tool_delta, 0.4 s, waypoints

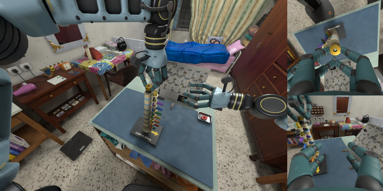R 205 282 319, -75 27 60, 63 0 78, 62, tips 19 -39 131, 19 39 131, -19 39 131, -19 -39 131. L 34 221 304, 0 100 0, -71 1 71, 19, tips 19 17 130, 19 -18 131, -19 -5 126, -19 5 126. Base. Camera 583, 0 68 73, 100 0 0

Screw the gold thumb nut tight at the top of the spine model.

R500500500500500500501t500500500i500500500m500500500r500501500 L510484500500500628485t499475488i500537477m500525483r500477484 B500500500
